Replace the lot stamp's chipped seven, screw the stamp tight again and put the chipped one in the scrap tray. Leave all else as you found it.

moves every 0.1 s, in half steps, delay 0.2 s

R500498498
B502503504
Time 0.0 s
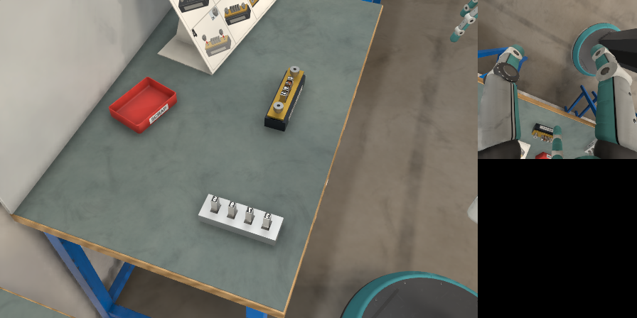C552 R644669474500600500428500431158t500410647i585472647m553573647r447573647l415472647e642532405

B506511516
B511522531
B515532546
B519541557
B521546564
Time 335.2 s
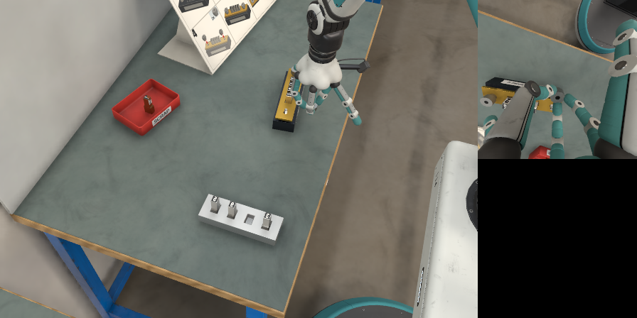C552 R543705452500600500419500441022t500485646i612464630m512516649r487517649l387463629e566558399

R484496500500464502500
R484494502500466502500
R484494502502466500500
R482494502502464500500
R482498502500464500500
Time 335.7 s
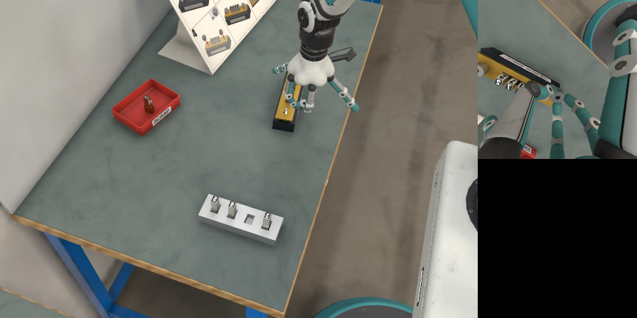C552 R538704453500600499444499417022t500485646i612464630m512516649r487517649l387463629e563559399

R482500504500464500500
R483500506500464500500
R482500504500464500500
R482500504500466502500
R482502504500466502500
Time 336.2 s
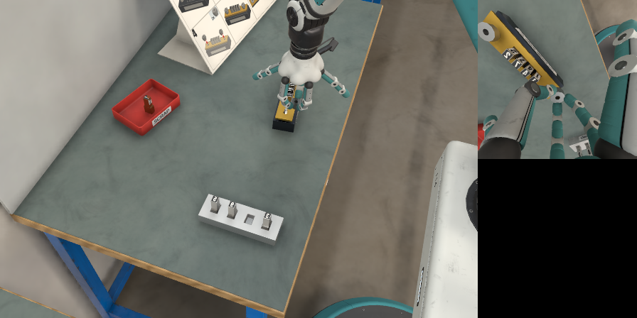C552 R533704455500600500476500403022t500485646i612464630m512516649r487517649l387463629e561560399

R486506501500464500500
R488510501500466500500
R494510499500474500500
R498510498500482500500
R500504498
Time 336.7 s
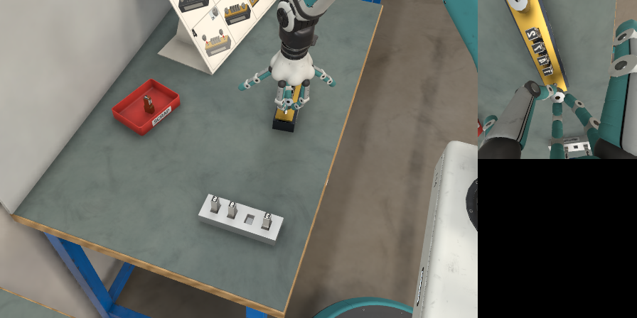C552 R528706456500600500509500400022t500485646i612464630m512516649r487517649l387463629e558564399

R502500498502498502500
hold
R502496498500500500500
hold
hold
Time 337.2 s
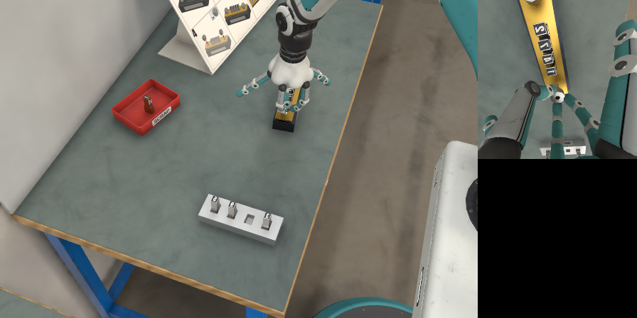C552 R528707456500600500517500402022t500485646i612464630m512516649r487517649l387463629e558565400

R500498502496500498500
R501498506490500497500
R501500506487500495500
R500500504490500497500
R500498502494500499500
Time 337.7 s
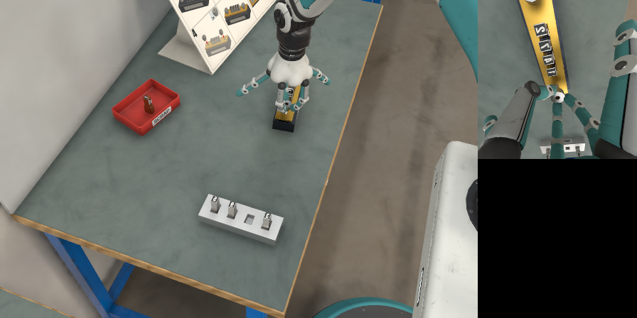C552 R528707456501600496517496402022t500485646i612464630m512516649r487517649l387463629e558566401

hold
hold
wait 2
R502498496
hold
R502500498
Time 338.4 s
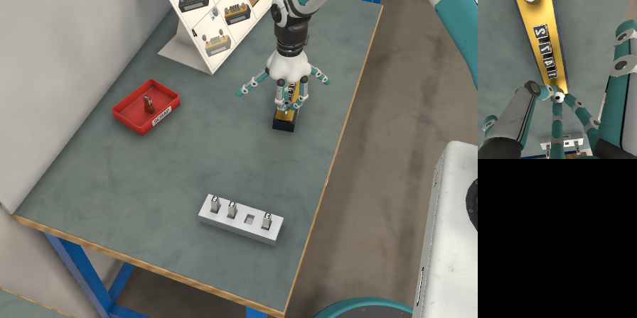C552 R527708457503600491517490402022t500485646i612464630m512516649r487517649l387463629e557569402

hold
R502500498
R502500498
hold
R500500498
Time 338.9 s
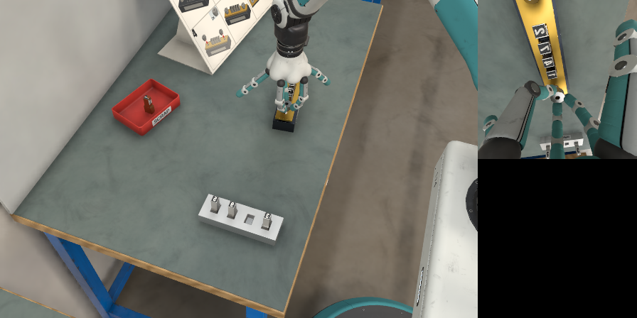C552 R528708457503600491517490402022t500485646i612464630m512516649r487517649l387463629e557569403

R500500498
R500502498
R502502498
R502502498
hold
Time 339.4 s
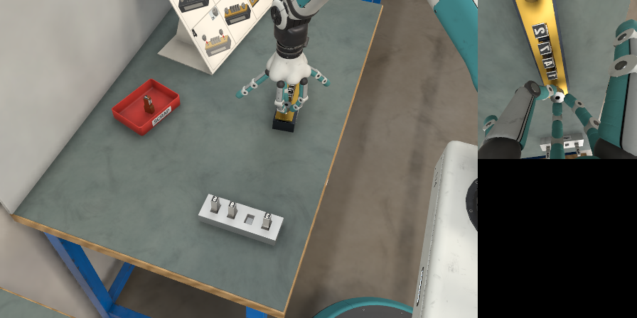C552 R527709457503600491517490402022t500485646i612464630m512516649r487517649l387463629e557570403

R500500498
R502496498
R502496498
hold
hold
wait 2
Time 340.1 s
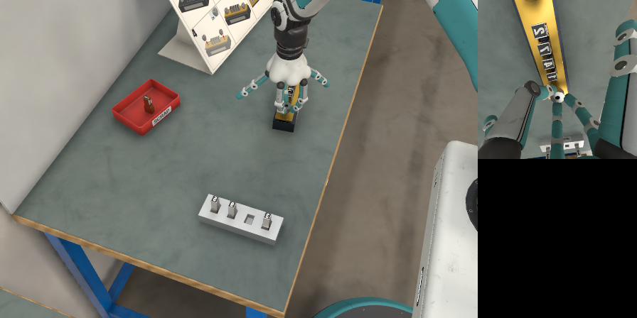C552 R528710457503600491517490402023t500484646i612464630m512516649r487517649l387463629e557570403

Rt500499500m499498499r501498499
Rt500499500m500499500r500499500
Rm500501500r500501500
R500498498m501501500
Rt500500499m501501500r499501500
Rt500499500m501501500r499501500
Rt500497500m502503500r497503500
Rt500494501m503505499r498503499
Rt500495500m502503498r499501498
Rm500501498r501499498
Rt500499500
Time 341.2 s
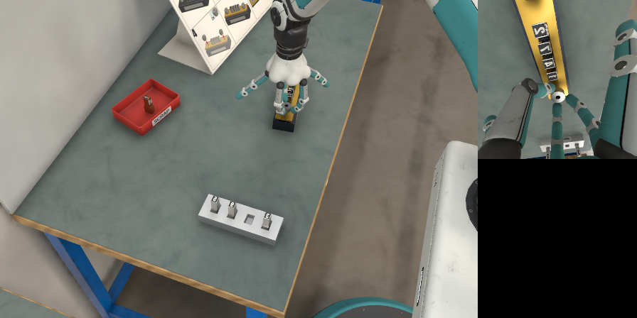C552 R527710457503600491517490402031t500479647i612464630m515520649r485520648l387463629e557570403

Rm499499499
R502498496502500500500
R501498494506500501500
R501500494510500503500
R501500494513500505500
R501500492511500505500
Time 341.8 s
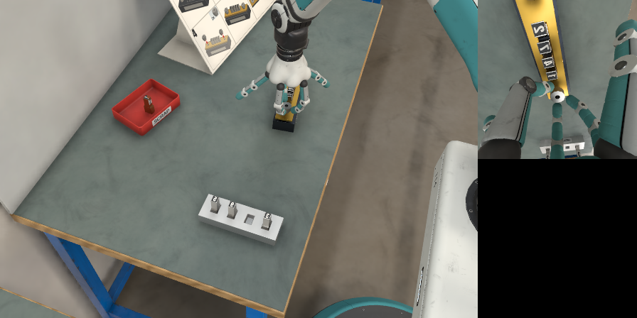C552 R527710457502600494517493402031t500477647i612464630m514519647r486519647l387463629e557570402

hold
R502498498502500500500
hold
hold
Rt500502500m499499500r501499500
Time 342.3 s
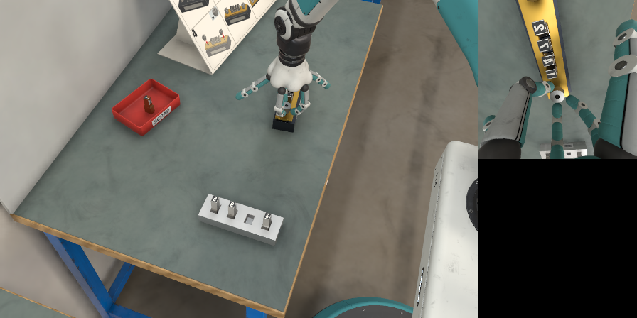C552 R527710456500600500518500402031t500477647i612464630m514519647r486519647l387463629e557567401

Rt500504500m498498500r502498500
hold
Rt500504500m499498500r502498500
Rt500504500m499498500r502498500
Rt500504500m499498500r502498500
Rt500505500m498498500r501498500
Rm498498500r501498500
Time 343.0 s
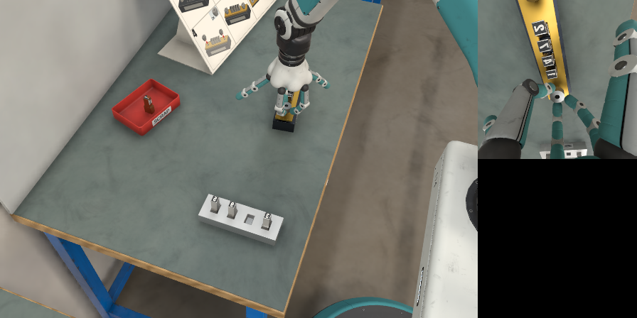C552 R527710456500600500517500402025t500481647i612464630m512517647r488517647l387463629e557567401

Rt500505499m498498500r501498500
Rt500508497
Rt500510496m499497500r501497500
Rt500511494
Rm500497500
R501500494500508500500r501497500
R501500494500542500500t500511494m500497500
R503500492500578500500
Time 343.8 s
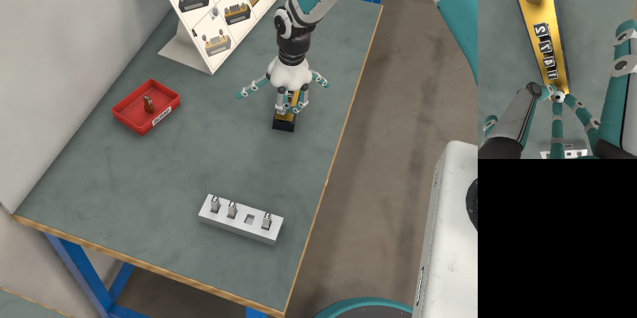C552 R527710457500600500517500402021t500484648i612464630m512516649r488516648l387463629e557567401

R503500492500596500500
R503500492500600500500
R501500492500600500500
R501498492500600500500
R501498492498600500500
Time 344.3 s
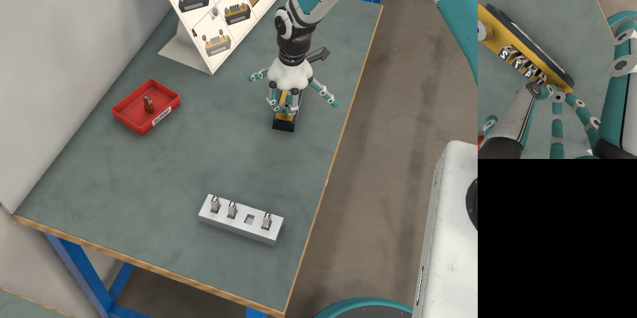C552 R527710457500600501451501413021t500484648i612464630m513515649r488515649l387463629e557567401

R499500494498600500500
R499500494500600500500
R499500494500600500500
R497498494500600500500
R498498496500600500500
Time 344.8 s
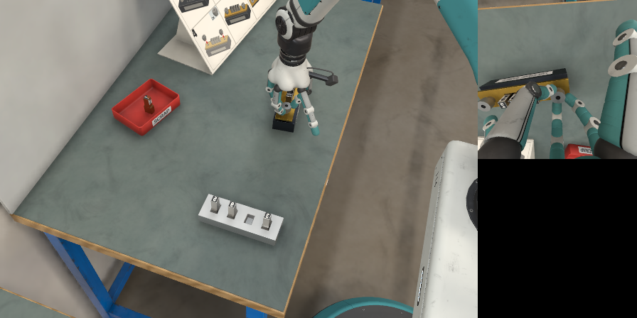C552 R528710456500600500401500488021t500484647i612464630m513515649r488515649l387463629e557567401

R498498496500600500500
R498498496500600500500
R498498498500600500500
R500498498500600502500
R500498498500600502500
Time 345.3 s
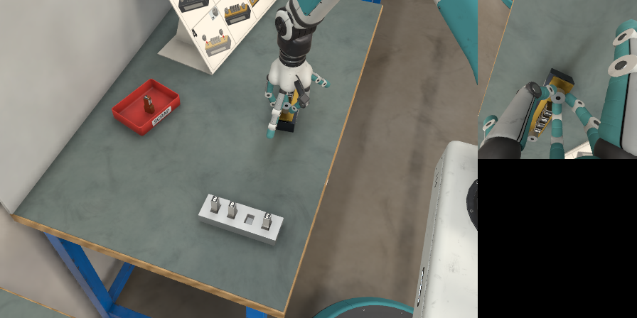C552 R528710456501600500432501573021t500485647i612464630m513516650r487516650l387463629e557567401

R500498500500600500500
R500498500500598500500
R500498500500598500500
R502498500500598500500
R502498500500598500500
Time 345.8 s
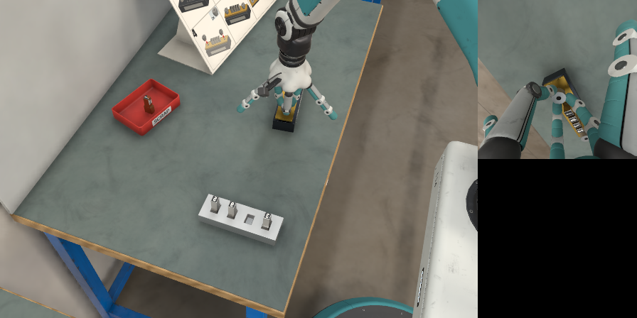C552 R527710455500600499520500598021t500486647i612464630m514516650r488516650l387463629e557567401

R502498500500598500500
R504498500500598500500
R504498500502600500500
R506498499500600500500
R506498499500598500500
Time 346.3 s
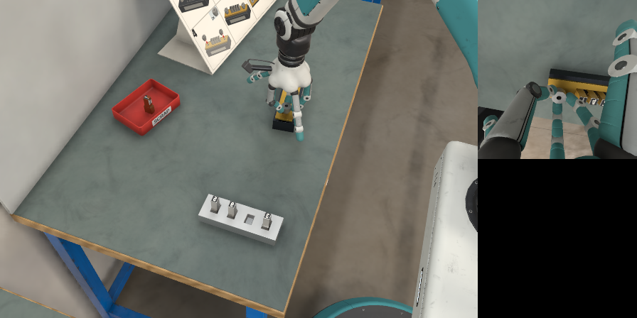C552 R527710456500600499591500542021t500485647i612464630m515515650r488516649l387463629e557567401

R506498497500598500500
R506498497500598500500
R508500497500592500500
R508500495500558500500
hold
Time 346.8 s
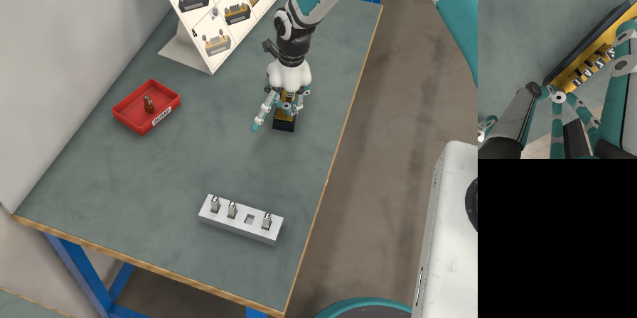C552 R527710456499600500587501451021t500485647i612464630m515515650r488516649l387463629e557567401

hold
hold
Rt500501500m499499500r501499500
Rt500501500m500500501r501500500
Rt500500499m500501500r500501500
Rt500500499m501501500r499501500
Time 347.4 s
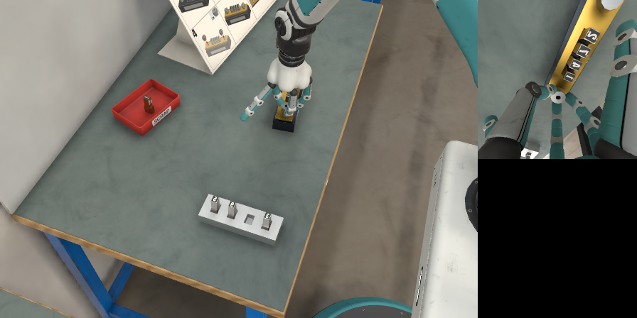C552 R527710456499600501572501430022t500483648i612464630m514515650r488515650l387463629e557567401

R504500496m501502499r498502500
Rt500501499
Rt500497499m503504500r497504500
Rt500494498m502505498r497505498
Rt500494498m500503498r499503498
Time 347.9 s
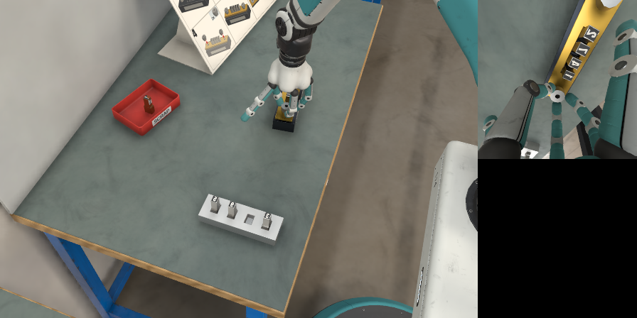C552 R527710456499600501572501430026t500481648i612464630m515517649r486517649l387463629e557566401

Rr500501498
Rt500499500m498500499r501500499
Rt500501500
R500496500500478500500m499499499
R500496500500438500500r501500500
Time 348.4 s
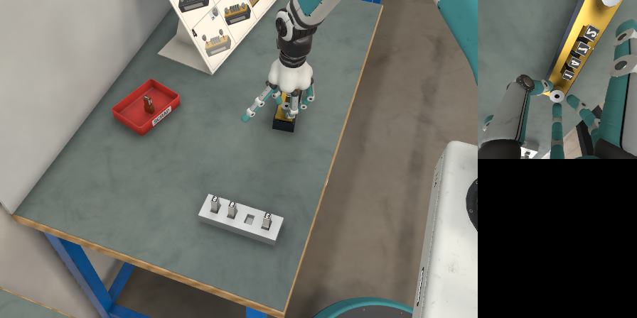C552 R528711456500600500572501431034t500475646i612464630m515520647r485520647l387463629e557567401

R502496498500410500500t500501501
R502494498500402500500
R502494498500402500500
R502496498500402500500
R502496498500402500500
